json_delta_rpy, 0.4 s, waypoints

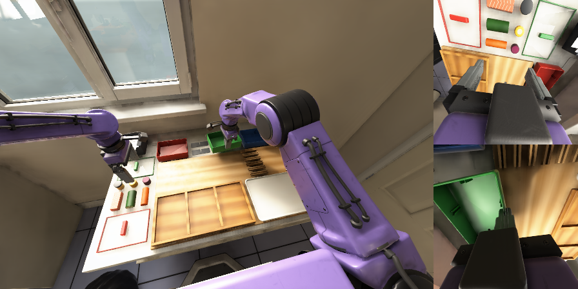R 611 -174 88, -1 1 -100, -99 -11 1, 2. L 498 235 174, 0 -1 -100, 100 0 0, 94. Base. Camera 129 -16 635, 67 -14 -73, -21 -98 0

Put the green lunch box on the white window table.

{"right": {"position": {"x": 34.9, "y": -14.9, "z": -49.0}, "rotation": {"roll": -0.1, "pitch": -0.7, "yaw": -5.9}, "grip": 0.00}, "left": {"position": {"x": -0.2, "y": 0.0, "z": -1.8}, "rotation": {"roll": 0.1, "pitch": 0.1, "yaw": 0.1}}}
